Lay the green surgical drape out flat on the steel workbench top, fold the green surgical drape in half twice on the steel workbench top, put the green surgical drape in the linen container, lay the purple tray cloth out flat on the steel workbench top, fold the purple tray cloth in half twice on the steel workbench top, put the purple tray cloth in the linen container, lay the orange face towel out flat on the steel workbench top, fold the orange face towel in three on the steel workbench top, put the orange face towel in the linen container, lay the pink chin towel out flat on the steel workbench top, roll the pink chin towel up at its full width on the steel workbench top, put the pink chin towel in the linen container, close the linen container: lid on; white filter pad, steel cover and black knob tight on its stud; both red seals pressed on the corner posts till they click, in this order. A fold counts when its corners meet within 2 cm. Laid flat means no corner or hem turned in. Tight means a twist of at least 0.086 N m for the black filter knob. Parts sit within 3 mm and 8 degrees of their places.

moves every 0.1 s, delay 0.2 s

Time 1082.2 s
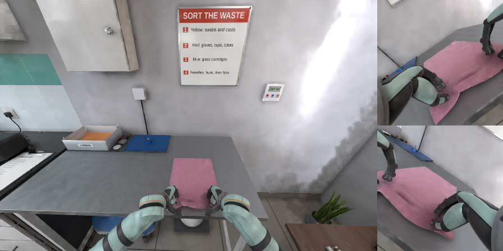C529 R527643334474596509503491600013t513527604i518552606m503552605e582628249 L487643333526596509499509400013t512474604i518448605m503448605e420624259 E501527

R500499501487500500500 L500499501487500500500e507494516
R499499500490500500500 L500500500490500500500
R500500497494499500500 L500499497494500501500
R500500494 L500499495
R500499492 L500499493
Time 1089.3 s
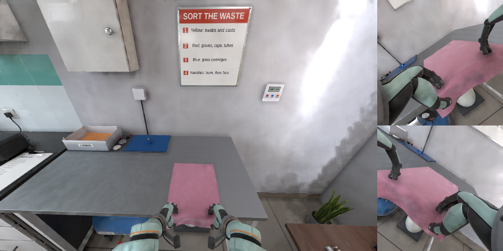C529 R527645316473596511503490599031t512517604i518561606m504561605e583630234 L487644315527596510498511401031t513483604i518439605m504440605e418627247 E501527

R500498506487500500500 L500498506487500501500
R500498507489499500500 L500498506489500500500
R500499507493500500500 L500499506493500500500m499497500
R500499506m500503501 L501499506m499496501
R500499506499500500500m499505502 L501499506499500500500
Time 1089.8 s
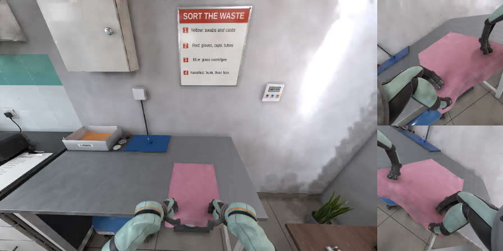C529 R527644318473596491502510599030t512517604i518561606m504559605e576630243 L487643317526596490498490401030t513483604i518439605m503442605e424627253 E501527

R500499508499500500500 L500499507499500500500m500495501
R500499509499500500500 L500499508
R501500510499500500500m500505501 L500499509499499500500
R501500510499500500500 L500499509m500496501
R501500510499500500500 L501499509499500500500
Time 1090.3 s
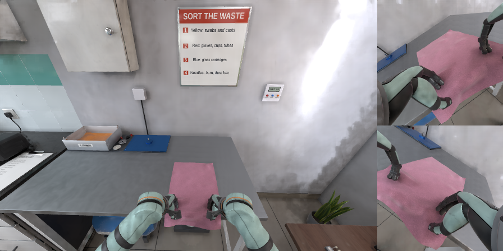C529 R527644322473596488502513599030t512517604i518561606m503560605e575630247 L487643321526596488498488401031t513483604i518439605m503439605e425626256 E501527

R500500508m500505501 L501499507
R500500506 L500500505499500500500
hold
Lm500498502
Rm500504502
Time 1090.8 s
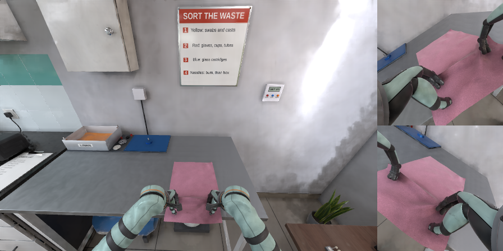C529 R527644326473595487502514599031t512517604i518561606m504561605e574629251 L488643325526595486499486401032t513483604i518439605m503438605e426625260 E501527

hold
hold
R500497499m499504502 L500498499
R500494499e502499503 L500494499
R501490499e504498506 L500490498
R501487498m500498499e505496508 L500486498m500501499
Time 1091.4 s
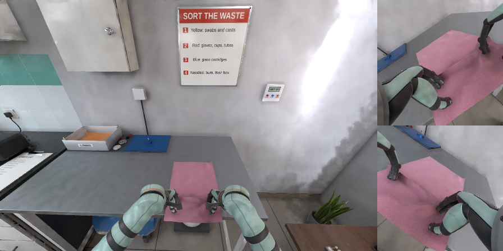C529 R527643326473595487502514599032t512517604i518561606m503564606e574629251 L487642325526595486499486401032t513483604i518439605m503438606e427625260 E501527

R500486500499500500500m501497498e505495512 L501486500499500500500
R498487505498500500500m501497499e502493516 L502488504m500502499
R497489513497500500500m500498499e497492521 L504489513497500500500
R496491521496500500500m500499500 L505490521496500500500
R497494525496500501500 L504494525496500500500
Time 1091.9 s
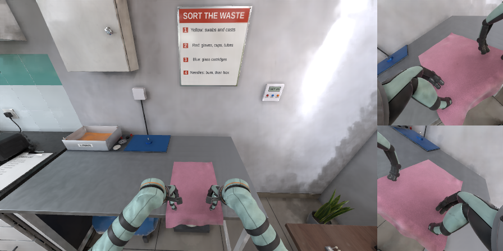C529 R527637328473595485503516599032t512517604i518561606m504562606e576627257 L488636327526595484499484401032t513483604i518439605m503438606e428625263 E501527

R499497526497500501500 L503497526497500500500
R501500527497500500500 L501499527497500500500
R500502528497500500500e502484526 L500501529497500500500
R501503529498500500500e507480527 L500503530498500500500
R501504528498500500500e503482524 L500504529498500500500
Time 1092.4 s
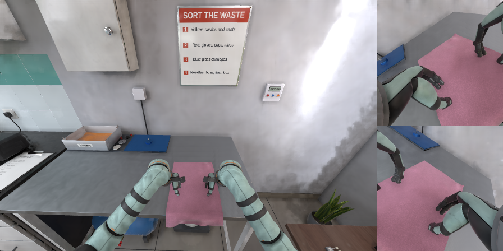C529 R526636342473593477502524597031t512517604i518561606m503561605e573620269 L490635341526594476498476403031t513483604i518439605m503439606e434618275 E501527

R501504524497501500500 L501505525497500500500
R501505518497500500500 L501506520498500500500
R501505511499500500500 L500505513499499500500
R500506506 L499505506
R500506503 L499506502
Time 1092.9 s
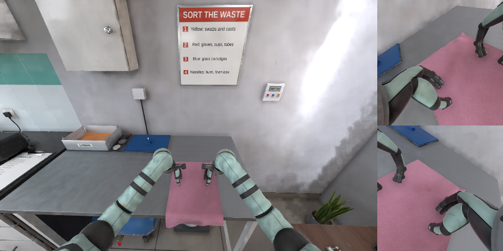C529 R526639355473592471502530595031t512517604i518561606m503561605e573611281 L490638354526592471498470405031t513483604i518439605m503439606e438611285 E501527

R500505502 L499506502
R500504502500500500500 L500505502
R500502502 L500503502
R500500503 L500500503
R500499503 L500499504m500499500
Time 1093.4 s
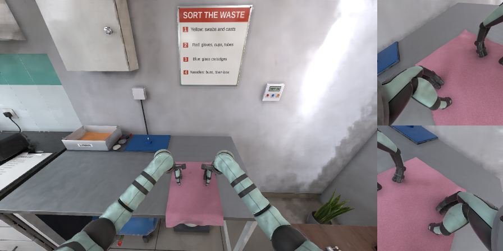C529 R526643358472592472502530595031t512517604i518561606m504561605e572610283 L490642357526592471499470405031t513483604i518439605m503439605e439610286 E501527

R500499505 L500499505
R500499506 L500499506m500498500
R500499508 L500499508
R501499509m500502500 L500499509m500497501
R500499507 L500499507e500491508
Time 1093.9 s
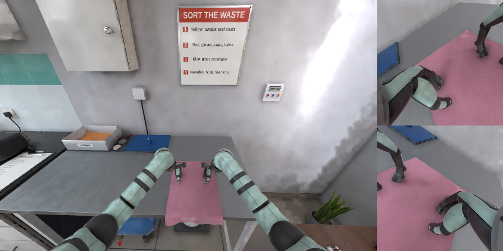C529 R526643361473592472502530595030t512517604i518561606m504560605e571609285 L490642360526592471499470405031t513483604i518439605m503440605e440608288 E501527

R500499505m500503501 L500499505e498491507
Le499494504
Lm500497501
L500499499
Lm500497501
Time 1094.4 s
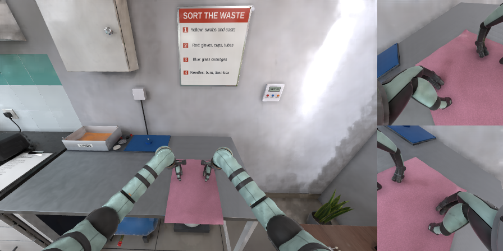C529 R526643364473592472502530595031t512517604i518561606m504560605e570606287 L490643364526592471499470405031t513483604i518439605m504440605e440604291 E501527

Rm499503501
Lm500496501
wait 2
Rm500503501
R500498499501500500500 L501498498m499497502
R501495498503500500500 L502495497503500500500
R501493494505500500500 L503493494506500500500
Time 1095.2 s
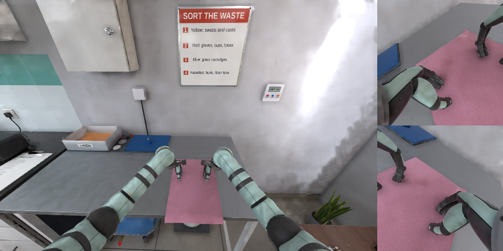C529 R526643364473592472502530595031t512517604i518561606m503561605e570606287 L490642364526592471499470404031t513483604i518439605m504439605e440604291 E501527

R501491489509500500500m500499500 L503491489509500500500m501500500
R501491481511500500500i500501500 L502492481511500500500m501502499
R500494471512500500500 L500495471512501500500
R499498461512500499500t501499500i500502500m500500499 L500497461512501499500t500501500i500499500m500501499
R499499452512500500500 L499499453512500499500
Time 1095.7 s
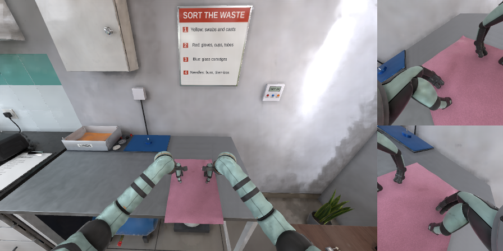C529 R527640357473596489503512599032t512517604i518561606m503562606e576615276 L491640356526596488499488401032t513483604i518439605m504438606e434613282 E501527

R498499447512500500500t500498500i500502500m500501500 L499499448512500499500t500502500i500498500m500499499
R498500447512500500500 L500499448512500500500
R498500451512500500500m500501500 L500500452512500500500
R498501458513499500500t500499500 L500501459513501500500m500499500e482511463
R499502466514498500500e518504460 L499502466514502500500
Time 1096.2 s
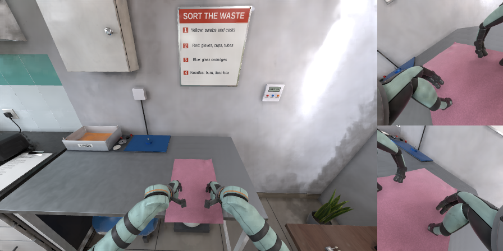C529 R527640334473596510503490599035t513516604i518563606m503563606e582625255 L491639333527596509499510400035t512484604i518437605m504437605e426624263 E501527

R499502470515498500500e518500462 L499503470514502499500
R499503473515498500500 L499503473515503499500
R499504477515497500500 L499504477516503499500
R500505482516498500500 L499505482516502499500t500501500
R500507488516499500500 L499507488516501499500
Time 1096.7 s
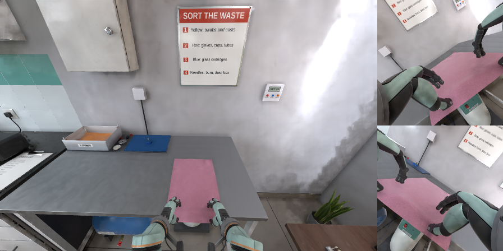C529 R526640317473589535500463593036t513515604i518564606m503563605e590628232 L490640317528590534496537407035t512485604i518436605m504436605e416627244 E501527

R499509493516499500500t500499500i500501500m500501500 L500509492516501499500t500502500i500499500m500499500
R500510495517500500500e491500473 L500510494516501499500e497500483
R500510497517500501500t500497500i500503500m500503500 L499510497516500499500t500502500i500497500m500497500e500500486
R500509500517500501500t500498500 L499510500516500499500i500498500
R500509502515500500500t500498500m500503500 L500508502515500499500t500502500i500498500
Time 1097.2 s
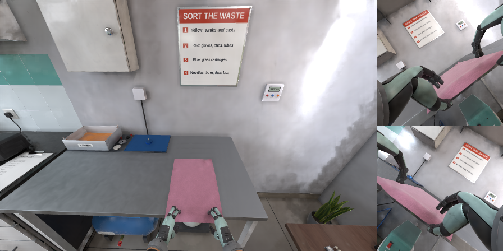C529 R526644313472574561499437577037t512514604i518564606m503564605e591627217 L490645313530575559495563423038t512486604i518436605m504436605e412626232 E501527

R500507505511500500500 L500505505512500499500m500499500
R500503509507500500500e493503504 L501502509507501500500
R500499513502500499500e491504506 L501500513
R501497512499500499500t500501500i499499500m500498500e492503504 L500498512499500500500t501499500i500501500m500501500
R501496506t501506500i499496500e495501501 L500495506t501494500i500503500
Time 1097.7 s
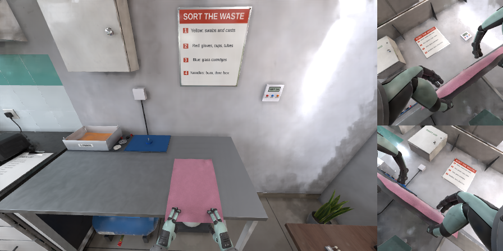C529 R526647317471560574500422563042t512512604i518566606m503567605e581628210 L491648316532561573495578437042t512488604i518434605m504433605e415627230 E501527

R500493500t500502500i500498500 L500493500t500498500i500501500
R500490495501500500500t500505500i500494500m500495500 L499491496501500500500t500495500i500505500m500506500
R500490494t500508500i500494500m500490500 L499490494t500492500i500509500m500511500
R500493496500500500500t500509500i500494500m500489500 L500492496t500490500i500511500m500511500
R500496498t500504500i500494500m500495500 L500495499t500496500i500502500m499500500
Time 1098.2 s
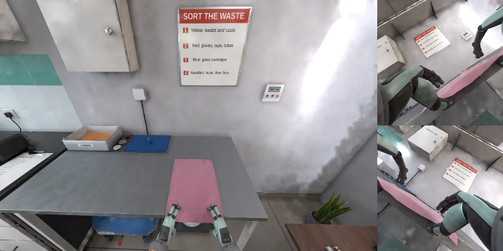C529 R526644318471561574499422563031t513518604i518561606m503562605e578629209 L490645317532561573495578437031t513483604i518439605m504439605e414627231 E501527

Rt500504500i500495500m500496500 L500497500499500500500t500501500i500501500m500501500
Rt500502499i500496499m500499499 Lt500498500i500502500m500502500
Rt500501500i500498500m500498500 Lt500496499i500505499m500503499
Rt500502500i500497500 Lt500499500i500501500m500501500
Rt501507498i500494498m500497499 Lt500499500i500501500
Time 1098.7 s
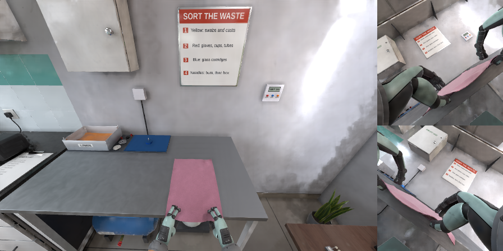C529 R526643317471561574499423563017t513524604i518554605m503554605e578629208 L490644317532562572495577436021t513478604i518444605m503444605e414627231 E501527

Rt500501500i500500499m500499500 Lt501494499i500504499m500502500
Ri500502500 L500500499t500500501i500501500m500501500
R500499499m500501501 L500500498t500497500i500502500m500501500
R500499498t499502501i500498501m500496501 L500500498t500494498i500504499m500502499
R500500498t500504500i500496500m500495500 Lt500497500i500503500m500504500
